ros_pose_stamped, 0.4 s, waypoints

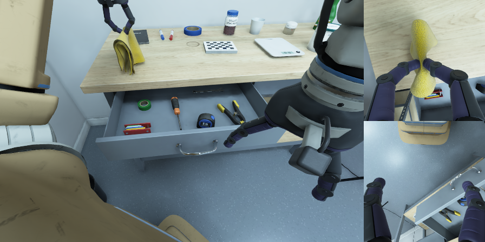R 284 12 258, 0 0 -100, 0 100 0, 126, tips 0 -74 146, 0 74 147. L 460 606 305, 27 21 -94, 60 -80 0, 2, tips 0 5 145, 0 -14 144. Camera 98 52 496, 53 42 -74, 62 -79 0
right_pose: {position: {x: 0.2841, y: 0.0116, z: 0.2576}, orientation: {x: 0.000, y: -1.000, z: 0.001, w: 0.001}}
right_gripper: {position: 0.1261}
right_thumb: {thumb_x: 0.0000, thumb_y: -0.0744, thumb_z: 0.1461}
right_index: {index_x: 0.0000, index_y: 0.0736, index_z: 0.1467}
left_pose: {position: {x: 0.4604, y: 0.6056, z: 0.3055}, orientation: {x: -0.935, y: -0.311, z: -0.163, w: 0.056}}
left_gripper: {position: 0.0023}
left_thumb: {thumb_x: 0.0000, thumb_y: 0.0053, thumb_z: 0.1448}
left_index: {index_x: 0.0000, index_y: -0.0137, index_z: 0.1441}

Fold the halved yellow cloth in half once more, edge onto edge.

right_pose: {position: {x: 0.2837, y: 0.0116, z: 0.2577}, orientation: {x: 0.000, y: -1.000, z: 0.001, w: 0.001}}
left_pose: {position: {x: 0.4895, y: 0.5750, z: 0.2644}, orientation: {x: -0.936, y: -0.305, z: -0.151, w: 0.094}}
left_gripper: {position: 0.0000}
left_thumb: {thumb_x: 0.0000, thumb_y: -0.0179, thumb_z: 0.1307}
left_index: {index_x: 0.0000, index_y: 0.0173, index_z: 0.1263}
